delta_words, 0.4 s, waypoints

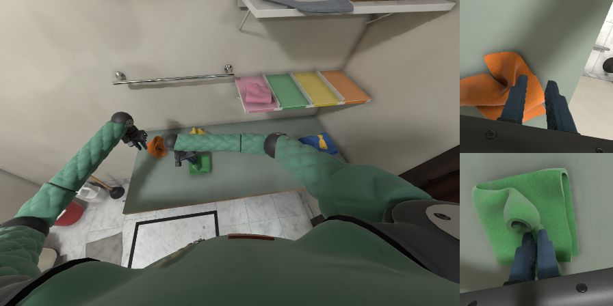R -215 792 492, 31 95 5, -93 32 -17, 5. L -507 719 543, 0 100 0, -99 0 -15, 22. Base. Head -9 54. Camera 1602, 0 82 58, 100 -1 0

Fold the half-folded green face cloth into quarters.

R left 6 down 11 near 1 tipright 2 close 5 L right 0 B500500500 E500499
